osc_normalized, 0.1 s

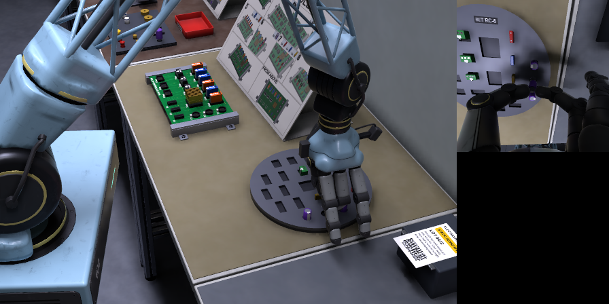R 572 257 55, 1 -3 -100, 27 -96 3, 8, tips 0 -17 158, 30 105 171, 0 14 160, -30 107 171. Camera 346 -684 919, 2 79 -62, 100 -3 0

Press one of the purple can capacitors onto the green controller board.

[0.003, -0.005, 0.020, 0.000, 0.000, 0.000, 1.00, 0.000, 0.000, 0.000, 0.000, -0.015, 0.010, 0.000, 0.006, 0.000, 0.000, 0.000, 0.000]
